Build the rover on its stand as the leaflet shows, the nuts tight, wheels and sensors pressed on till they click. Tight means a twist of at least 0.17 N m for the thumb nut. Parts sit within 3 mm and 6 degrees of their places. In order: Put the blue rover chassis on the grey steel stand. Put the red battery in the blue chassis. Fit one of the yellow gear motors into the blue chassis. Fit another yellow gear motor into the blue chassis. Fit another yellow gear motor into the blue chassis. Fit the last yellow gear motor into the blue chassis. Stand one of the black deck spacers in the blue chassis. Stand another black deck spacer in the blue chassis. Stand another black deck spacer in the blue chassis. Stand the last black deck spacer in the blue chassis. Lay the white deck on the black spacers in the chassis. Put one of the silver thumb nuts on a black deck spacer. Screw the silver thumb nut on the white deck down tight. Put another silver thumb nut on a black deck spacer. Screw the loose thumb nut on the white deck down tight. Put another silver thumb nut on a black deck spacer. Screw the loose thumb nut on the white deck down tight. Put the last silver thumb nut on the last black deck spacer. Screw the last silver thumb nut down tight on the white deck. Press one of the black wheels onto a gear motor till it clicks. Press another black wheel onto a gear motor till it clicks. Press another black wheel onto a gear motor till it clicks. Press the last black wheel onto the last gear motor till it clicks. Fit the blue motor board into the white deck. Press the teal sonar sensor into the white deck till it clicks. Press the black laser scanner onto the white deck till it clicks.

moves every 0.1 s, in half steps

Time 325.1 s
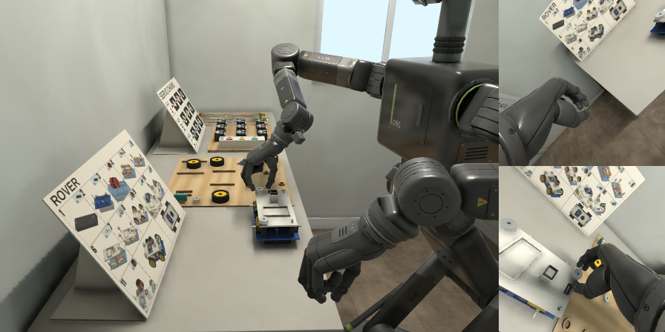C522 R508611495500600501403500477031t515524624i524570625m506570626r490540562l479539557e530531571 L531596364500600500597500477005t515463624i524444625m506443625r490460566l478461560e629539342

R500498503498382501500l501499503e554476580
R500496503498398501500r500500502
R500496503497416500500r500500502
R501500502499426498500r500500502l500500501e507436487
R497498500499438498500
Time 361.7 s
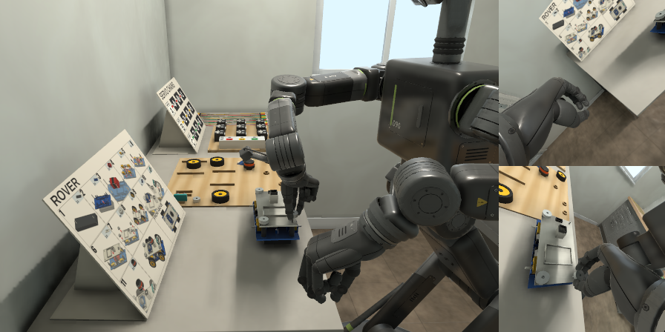C522 R527609453501600500546500589016t515529624i523561625m506561625r490543556l478541551e526546502 L530596364500600500597500477005t515463624i524444625m506443625r490460566l478461560e629539342

hold
R501502504
R499506506
R499510506498500501500
R500510503e502516499
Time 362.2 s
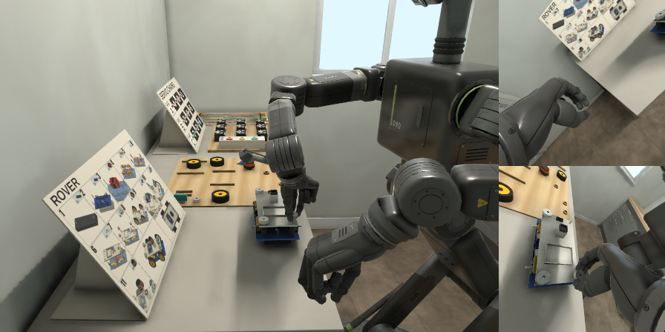C522 R527610453501600500546500589016t515529624i523561625m506561625r490543556l478541551e526547502 L530596364500600500597500477005t515463624i524444625m506443625r490460566l478461560e629539342

R501512502e502522496
R501512502e503524498
R502508503
hold
hold
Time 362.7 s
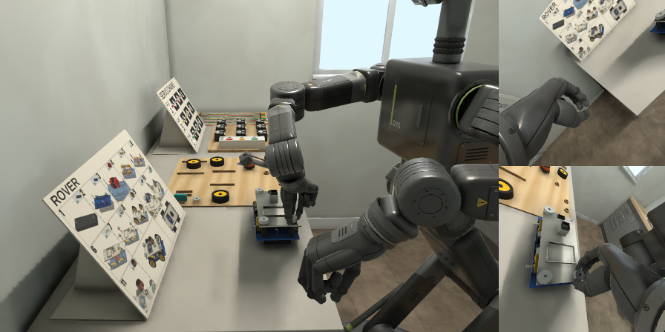C522 R527613453500600500546500589016t515529624i523561625m506560625r490543556l478541551e526551503 L530596364500600500597500477005t515463624i524444625m506443625r490460566l478461560e629539342

hold
R502498499500522500500
R502496499500548500500t500513496i499494498m500493496
R500496500500582500500i499493498m500492496
R500496500500604500500e487520548
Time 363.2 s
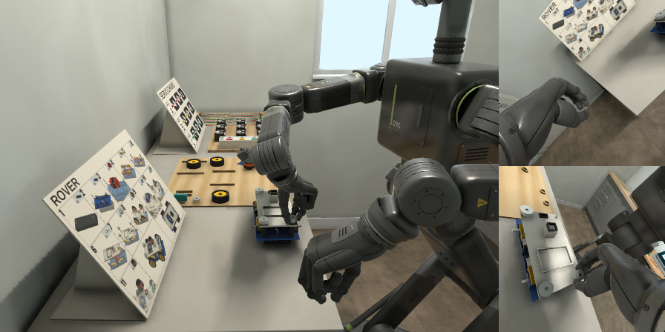C522 R527613453500600500576500565016t515530624i524561625m506561625r490543556l478541551e525553506 L530596364500600500597500477005t515463624i524444625m506443625r490460566l478461560e629539342

R501496502498618501500t500512497
R501496502498620501500e480514589
R500496503498620501500
R500496503500618500500
R500496503497618500500e495506612
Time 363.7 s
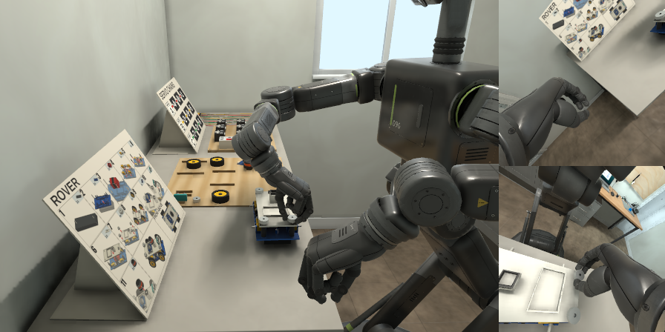C522 R527613453500600501595501469016t514529624i524561625m507561625r490543556l478541551e521558527 L531596364500600500597500477005t515463624i524444625m506443625r490460566l478461560e630539342

R500496503497620500500
R501496504498618501500
R501498504498612501500e506468589
R501496504498600501500t502513496
R501496504498586501500e502450542
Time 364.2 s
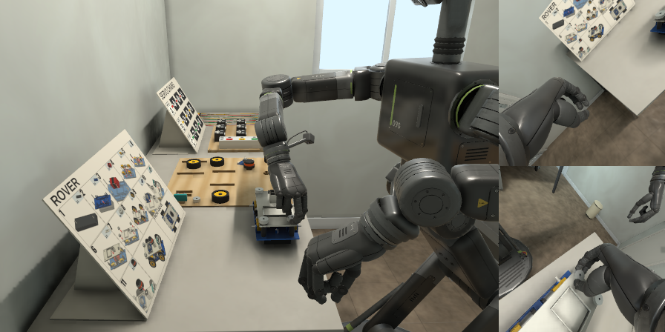C522 R527613453500600501531501405016t514530624i524560625m507561625r490543556l478541551e522553550 L531596364500600500597500477005t515463624i524444625m506443625r490460566l478461560e630539342

R502496503498574501500e500448523
R502498503498572501500
R504498505498572501500
R504498505500574503500
R502498503501580502500
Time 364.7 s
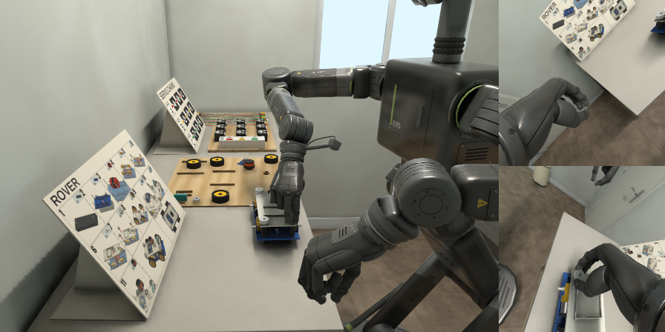C522 R527613453500600500469501405016t514530624i524561625m507561625r490543556l478541551e522548553 L530596364500600500597500477005t515463624i524444625m506443625r490460566l478461560e629539342

R502496503501596502500
R504496502500610503500e492542438
R504496502500616503500
R503496500500618503500t503512497m499491496
R503496500501620502500e507544381
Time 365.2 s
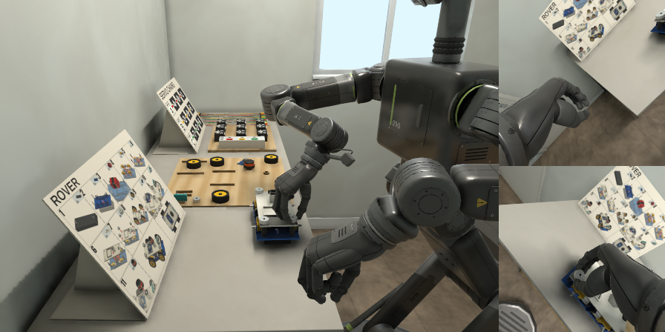C522 R527613453501600499405501470016t515530624i524561625m506561625r490543556l478541551e522559538 L530596364500600500597500477005t515463624i524444625m506443625r490460566l478461560e629539342

R506496501503620500500e509516377
R506496501503620500500e507476378
R504496499504610502500e508454393
R504496499502590503500e509452417
R504494499501562502500e508464445
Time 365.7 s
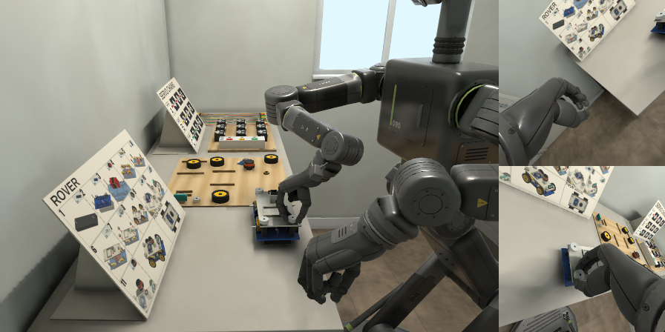C522 R527613453500600499417500556016t515530624i524561625m506561625r490543556l478541551e523555513 L530596364500600500597500477005t515463624i524444625m506443625r490460566l478461560e629539342

R504496502501532502500
R503496500
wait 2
Rt501507498i499495499m500495498
R503494500t500501500i500499500m500499500
Rt500499500i500501500m500501500
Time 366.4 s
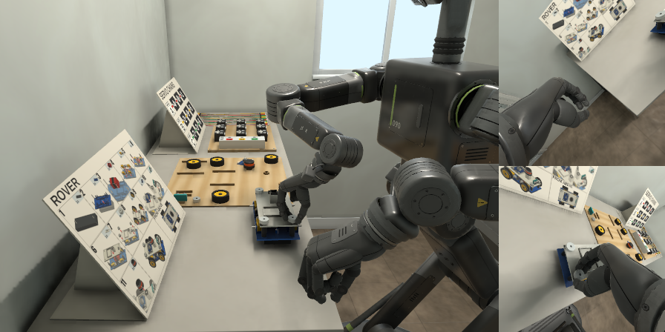C522 R527613453499600500423500564017t516530624i524562626m506562625r490543556l478541551e524553510 L530596364500600500597500477005t515463624i524444625m506443625r490460566l478461560e629539342

R503494500502494499500t500498500i500501500m500501500e499486496
R503492500502474499500i500502499m500501499e493466508
R501492502500448500500t500497500i500502499m500502499e490458520
R501490504500414500500t500496500i500506499m500505499r500499502l500499501e483452551
R501492504500386500500i500506500m500506500r500499504l500499503e482448575
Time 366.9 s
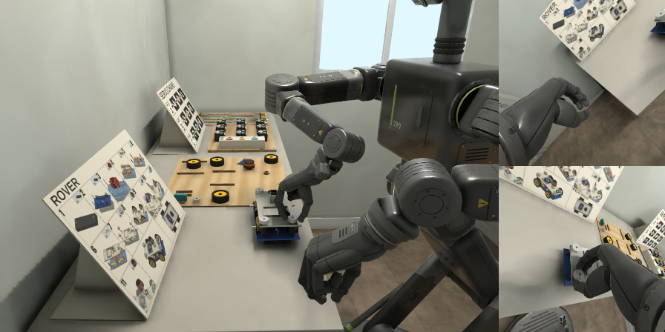C522 R527612452500600500410500544023t515527624i524565625m506566625r490543556l478541551e522546514 L531596364500600500597500477005t515463624i524444625m506443625r490460566l478461560e629539342

R501492504500372500500i500504500r500497505l501497504e483450599
R502496506499372498500m501501500r500499506l501499505e490456611
R501498504499370498500
R501498504500372500500m500499500r500501503l500500502e505464608
R500498503498382501500r500500502l500500502
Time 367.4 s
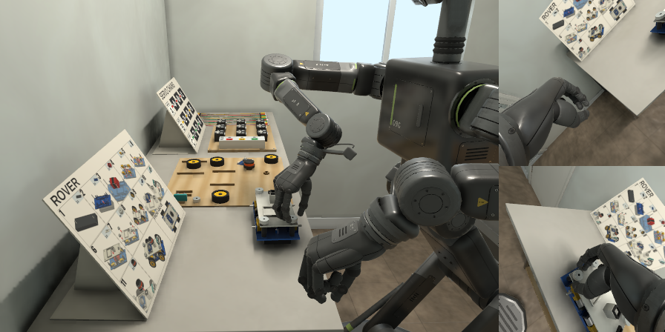C522 R527611453500600501426501432030t515524624i524570625m506570625r490541564l479539557e520535540 L531596364500600500597500477005t515463624i524444625m506443625r490460566l478461560e629539342

R500498503499394498500r500500502e513446546
R500498503499410498500l500500502 Le500500500
R497496502497432500500
R497494500497452500500
R497500502499460498500e508460474
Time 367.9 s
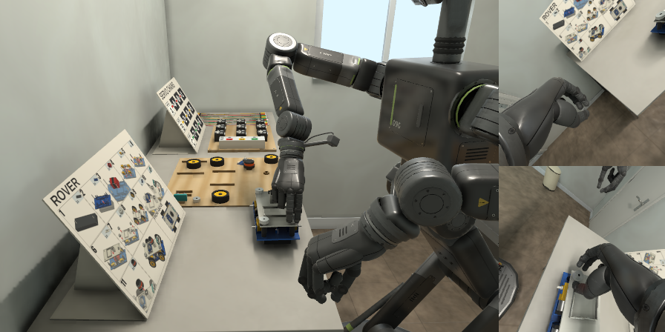C522 R527611453500600501488501401030t515524624i524570625m506570625r490541566l478539559e523521543 L531596364500600500597500477005t515463624i524444625m506443625r490460566l478461560e630539342

R496496501500462500500e501494492
R497496502500462500500
R501500502500460500500e487578535
R501500502500448500500e487612535
R500500503500432500500e490632520
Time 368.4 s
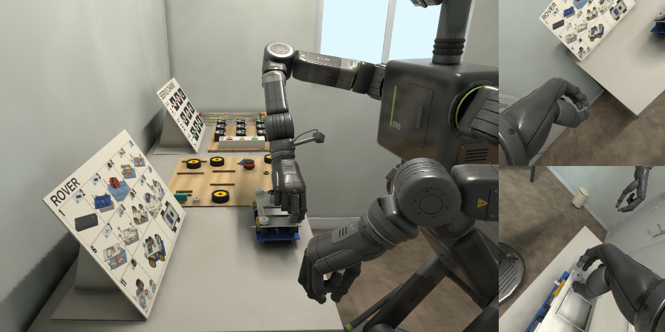C522 R527611453499600501523501403030t515524624i524570625m506570625r490541566l478539559e521532547 L531596364500600500597500477005t515463624i524444625m506443625r490460566l478461560e630540342

R500496503499420498500e496628495
R500500503499404498500
R501498502500386500500
R500498500500374500500
R502498499500370500500
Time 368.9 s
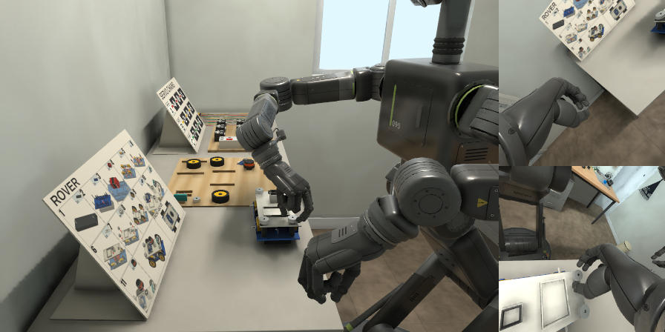C522 R526611453500600500589500454030t515524624i524570625m506570625r490541566l478539559e520553535 L530596364500600500597500477005t515463624i524444625m506443625r490460566l478461560e630540342

R502500499501370502500e510486371
R503498500501370502500
R501498502502368503500
R500504503502368503500i500501500
R500506503501384504500t500504500i500497500m500496500e521482429
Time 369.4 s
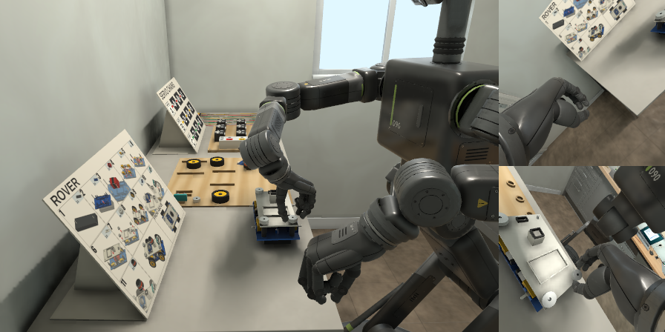C522 R527611452501600499580499560031t515524624i524570625m506570625r490541566l478539559e524551508 L531596364500600500597500477005t515463624i524444625m506443625r490460566l478461560e629539342

R500506503500408503500
R500504503502442503500t500504500m500496500
Rt500504500i500497500m500496500
R500498503501494502500i500497500m500496500
R500498503t499503500i500497500m500496500
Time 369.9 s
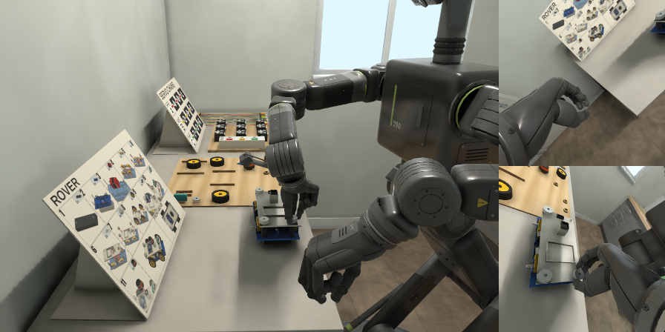C522 R527612452500600500546499589020t515529624i524566625m506564625r490541566l478539559e526549502 L530596364500600500597500477005t515463624i524444625m506443625r490460566l478461560e629540342

R500498503498516501500t500499500i500497500m501500500
R500500503498540501500i500497501m500501500
R500500503498574501500t500503499i500501500m500498499e491512527
R500500503500604500500t501509498i499498499m500495498r500500499l501500499
R500498503500622500500r500500497l501500497e481518570
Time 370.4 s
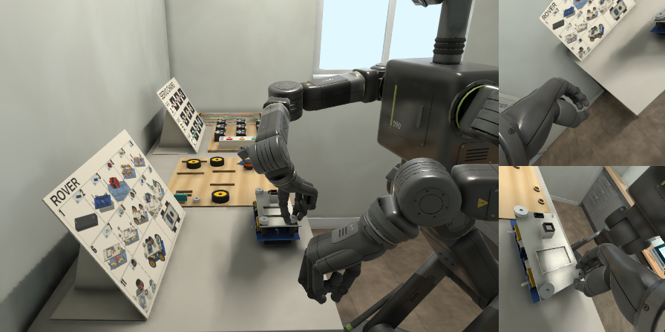C522 R527613452500600500581500559018t515530624i524565625m506563625r490541566l479539559e524552508 L531596364500600500597500477005t515463624i524444625m506443625r490460566l478461560e629540342

R501500504500628500500t501509498i499496499m500495498
R501498504500630500500t502510498i499496499m499495499r500500497l501500497e481512610
R502498506497630500500t502511497i499495498m499494498r500500497l501501498
R502498506498630501500t503513496l501501498e494500623
R504498505498630501500i499494498r500500497l500500498
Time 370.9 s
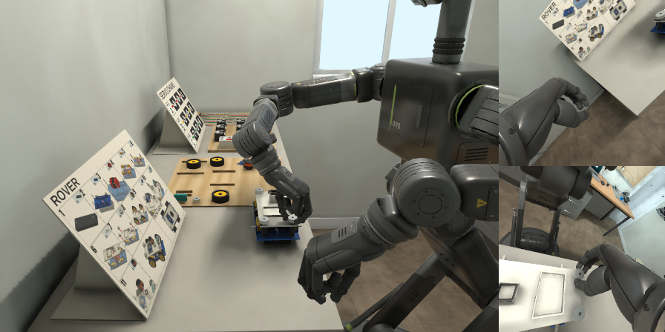C522 R526613453499600501589501455016t514532624i523564625m506562625r490541561l479540555e521555534 L530596364500600500597500477005t515463624i524444625m506443625r490460566l478461560e629540342

R504498505497618500500m500494498l500500498e504474598
R505498504497600500500r500501497l500500498e505460572
R504498502497584500500l500501498
R504498502498578501500e502444529
R504498502498572501500r499501498l500501499
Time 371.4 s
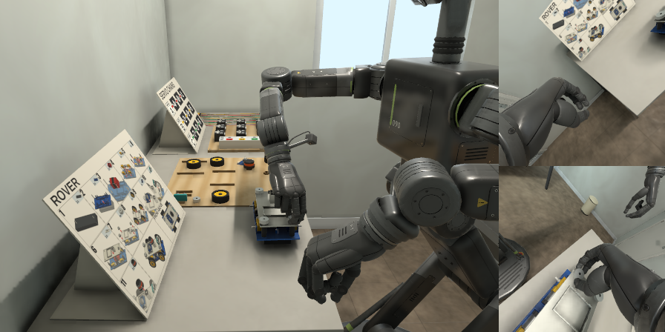C522 R526613453500600501524501403016t514532624i523564625m506561625r490541558l479541552e522545551 L530596364500600500597500477005t515463624i524444625m506443625r490460566l478461560e630539342

R507498502498566501500e500450500
R507498502500562500500
R507498502500564500500
R506498501500576500500
R506498501498588501500
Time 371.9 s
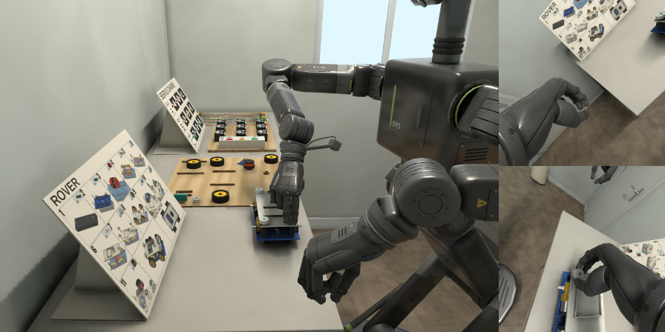C522 R527613453500600501467501406016t514532624i523564625m506561625r490542556l478541551e522542551 L530596364500600500597500477005t515463624i524444625m506443625r490460566l478461560e630540342

R504498499498600501500
R504498499498612501500e493548422
R503498498501626502500
R503498498501630502500e502544378
R503498498501632502500e511538373
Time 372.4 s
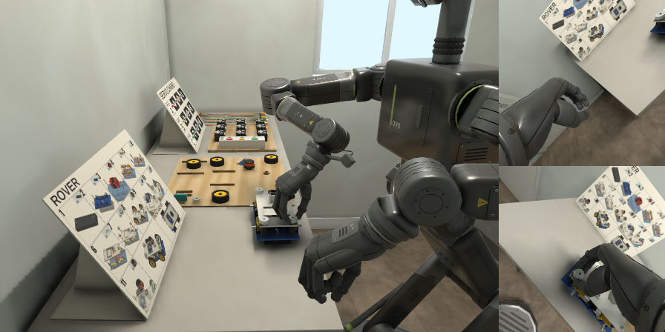C522 R527613453501600500403501475016t513531624i523564624m506561625r490542556l478541551e521555533 L531596364500600500597500477005t515463624i524444625m506443625r490460566l478461560e630540342

R503498498501630502500e514494373
R502498499503618500500t505513496i500496499r500501499l500501500e513456386
R502496499503596500500e514460413
R500496500501566502500
R501498502501532502500
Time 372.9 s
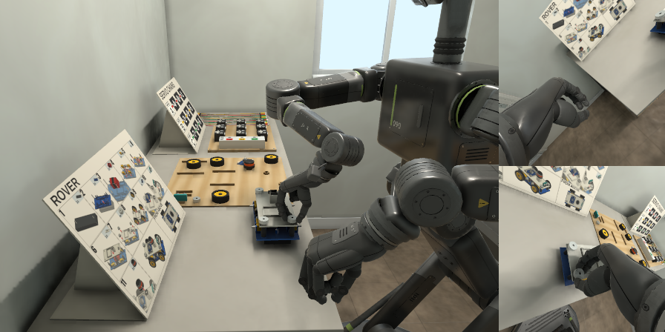C522 R527613453500600500420500559016t514532623i524564625m506562625r490543556l478542551e523551511 L531596364500600500597500477005t515463624i524444625m506443625r490460566l478461560e629539342

hold
R500498500502502499500
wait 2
R500496500t503510498
Rt501504499i500498500m500498499
R500494500t500499500i500501500m500501500
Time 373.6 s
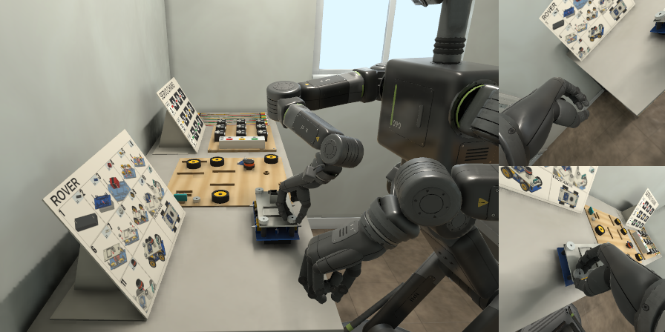C522 R527613453500600500423500564017t515532624i524565625m506562625r490543556l478542551e524552509 L531596364500600500597500477005t515463624i524444625m506443625r490460566l478461560e629539342

R500494500500494500500i500501500m500501500
R501492502500474500500t500499500i500502500m500502500e494480512
R501492502500448500500t500498500i500503500m500502500e490466523
R500490503500414500500t500496500i500504500m500503500e483452551
R501492504502388499500i500502500m500503499e482448575
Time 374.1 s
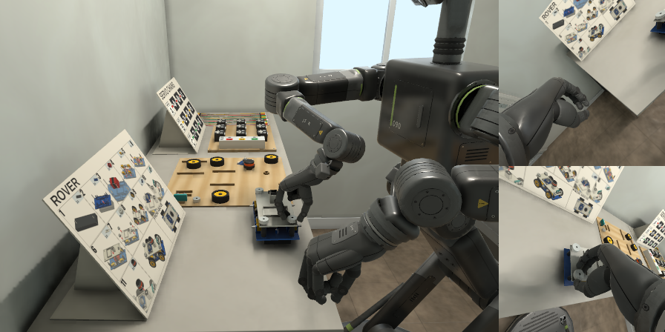C522 R527612452500600500406500535024t514528624i524568625m506566626r490543556l478542551e522546514 L531596364500600500597500477005t515463624i524444625m506443625r490460566l478461560e629540342

R502492506502374499500i500499500e483448596
R502498506500370500500t501498500i500499500m500503500r500498504l501498503e490456609
R501498504499368498500t501498500i499500500r500499504l500499503
R501498504499372498500i500501500m501501500r500498507l501498505e506466606
R501498504499384498500i500501500l500499503 Le500500500
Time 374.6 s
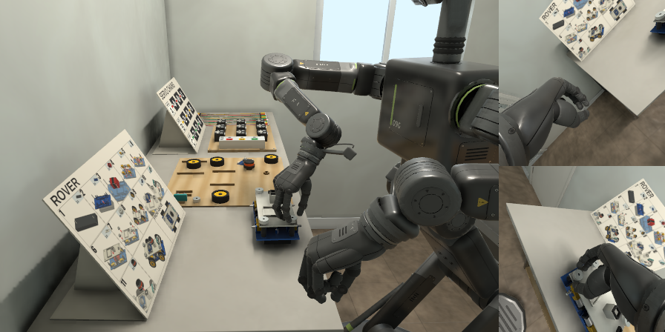C522 R527611453500600501427501432029t515525624i524569625m506570625r490541560l478540555e520535540 L531596364500600500597500477005t515463624i524444625m506443625r490460566l478461560e629539342

R500498503499396498500r500500503e511448544
R500500503499410498500t500499500r500500502l500500502
R497494500497432500500r500500502
R498498501497452500500r500500502e512436473
R498498501499462498500l501500501e510452470
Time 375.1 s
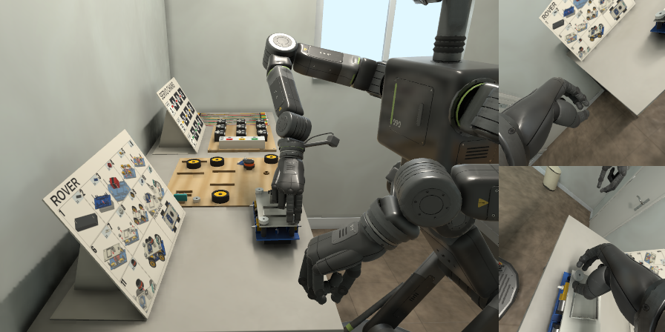C522 R527611453500600501488501401030t515524624i524569625m507570625r490540565l478540558e523521543 L531596364500600500597500477005t515463624i524444625m506443625r490460566l478461560e629539342

R496498501500464500500r500500501l501500501e503486490
R497496500500464500500
R500498503500462500500l500500501e487574535
R502498503500452500500e486608538
R500500503499434498500e490632526
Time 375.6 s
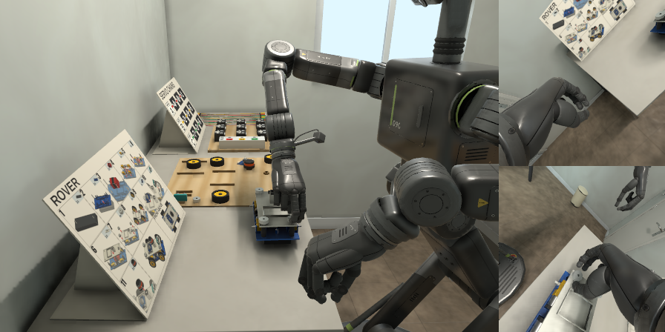C522 R527611453499600501521501402030t515524624i524569625m507570625r490540566l479539559e522531547 L530596364500600500597500477005t515463624i524444625m506443625r490460566l478461560e630540342

R501500502499422498500e495632496
R500498503500408500500e498608464
R501500502500390500500
R500498500500376500500
R502498499500370500500e501504380
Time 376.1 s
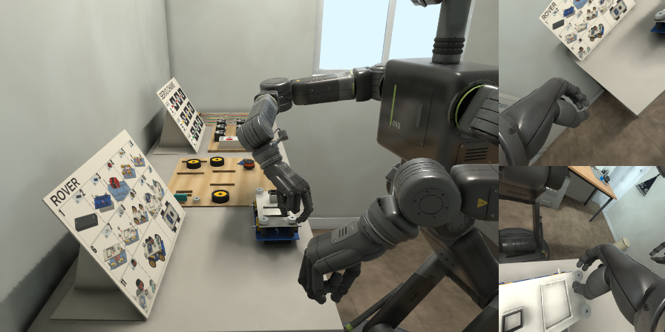C522 R526611453500600500587500450030t515524624i524569625m507570625r490540566l479539559e521554536 L530596364500600500597500477005t515463624i524444625m506443625r490460566l478461560e630540342

R502498499500370500500e507484371
R501498502501368502500e515472375
R501498502501368502500
R500502503501370504500
R500506503501382504500t500503500i500496500m500496500
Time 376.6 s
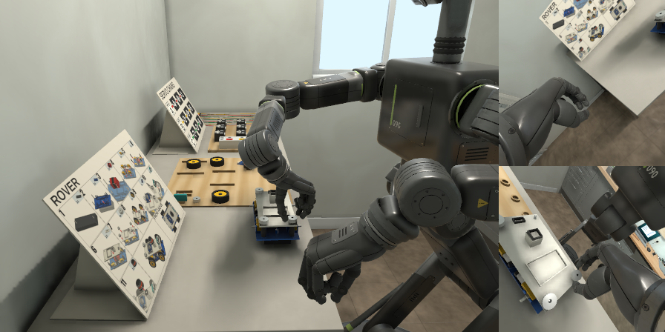C522 R527611452501600499583499556030t515524624i524569625m507570625r490540566l479539559e524551509 L530596364500600500597500477005t515463624i524444625m506443625r490460566l478461560e629539342

R500506503502404503500
R500504503502434503500t500503500i500496500m500496500
Rt500503500i500496500m500495500
R500500503500490503500i500496500
R498498501t500503500i500495500m500495500
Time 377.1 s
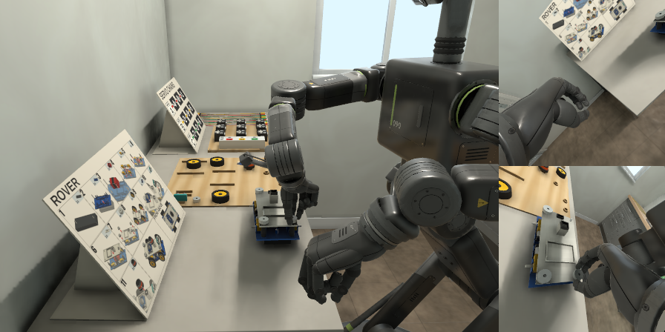C522 R527613452500600500546500589020t515528624i524564625m507563625r490540566l479539559e526550502 L531596364500600500597500477005t515463624i524444625m506443625r490460566l478461560e629539342

R498498501501510502500i500501500m500495500
R500498503501536502500t500501500i499499499m500499499e498502504
R501500502498566501500t501505499i499496499m499497498r500500499l500500499
R500500503498600501500t501511497i499492498m499495497r500500497l501500497e484516545
R498500504500620500500t502513497i499492498m500494498
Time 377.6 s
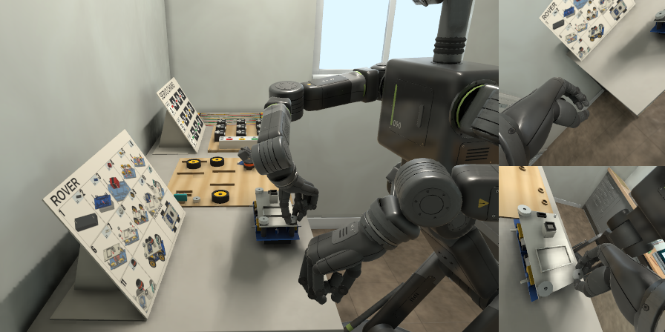C522 R527613452499600500578500563017t514530624i524563625m506561624r490540565l479540558e525551507 L531596364500600500597500477005t515463624i524444625m506443625r490460566l478461560e629539342

R499500506499628498500i498492498r500500497l501501497e478518590
R499498506497630500500t504512497m500494498r500500497
R500500507498630501500l500500498e485510618
R502500506500632500500r500500497l500500498
R502500506500632500500e500492621
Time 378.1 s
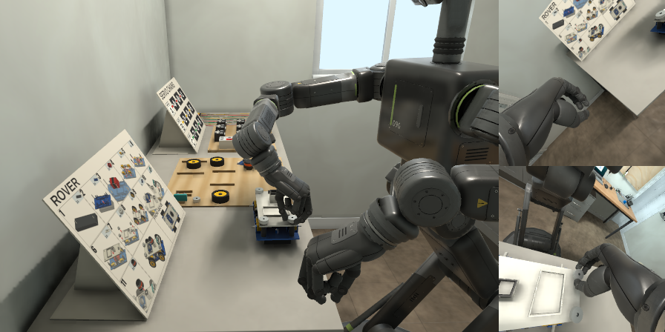C522 R526613452499600501591501459015t514530624i523562625m506560625r490540561l479540554e521554533 L530596364500600500597500477005t515463624i524444625m506443625r490460566l478461560e629540342

R502498506497622500500t504513496m500495498r500501497l500501498
R504498505497604500500e504458578
R504500505497588500500
R504500505498578501500i499491497r500501498l500501498
R505500504498572501500e502446519
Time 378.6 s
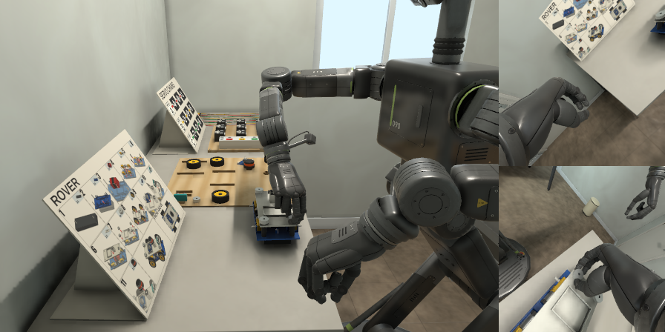C522 R526613453500600501533501406015t514530624i523562626m506560625r490541558l478541552e522546550 L530596364500600500597500477005t515463624i524444625m506443625r490460566l478461560e630540342

R505500504500566500500e500442500
R505500504500562500500r499501499
R508500504500564500500
R508500504500574500500
R507500502498586501500
